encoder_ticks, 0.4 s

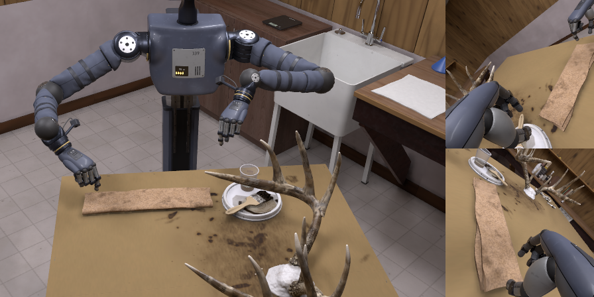R joints 33 60 -24 86 97 -67 -49, 556 -364 995, 10 12 -99, 59 79 16, 28, tips 15 17 124, 15 77 125, 7 43 74, -10 41 66, -22 39 59. L joints 78 51 -73 128 52 -62 47, 499 78 1113, 21 -14 -97, -80 55 -26, 16, tips 15 -25 124, 15 -69 125, 6 -43 74, -10 -40 66, -21 -39 59. Torso joints 759. Camera 1939 -231 2068, -81 17 -56, 17 98 6
2424,2731,1777,3028,3154,1284,1492,28,15,17,124,15,77,125,7,43,74,-10,41,66,-22,39,59,2937,2623,1215,3504,2645,1339,2588,16,15,-25,124,15,-69,125,6,-43,74,-10,-40,66,-21,-39,59,759

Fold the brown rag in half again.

2561,2650,1699,2894,3129,1105,1328,28,15,16,124,15,77,125,7,43,74,-10,41,65,-22,39,59,2937,2623,1215,3505,2645,1339,2588,16,15,-25,124,15,-69,125,6,-44,74,-10,-40,66,-21,-39,59,759
